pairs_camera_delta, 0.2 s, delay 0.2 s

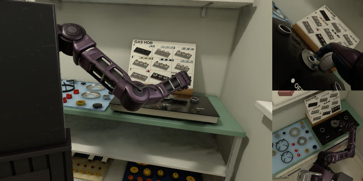R 169 12 951, -7 72 69, -7 -69 72, 19, tips 13 23 105, 20 55 105, 5 55 105, -9 34 55, -18 33 50. Base. Camera 417, 6 -94 -33

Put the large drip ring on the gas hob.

position x=-49 y=-35 z=+18 rotation rx=-1.3 ry=-6.5 rz=-2.3 grip=-1 thumb thumb_x=+0 thumb_y=+0 thumb_z=+0 index index_x=+0 index_y=+0 index_z=+0 middle middle_x=+0 middle_y=-1 middle_z=+0 ring ring_x=+0 ring_y=+0 ring_z=+0 little little_x=+0 little_y=+0 little_z=+0 | base forward=+0 left=+0 turn_left=+0.0
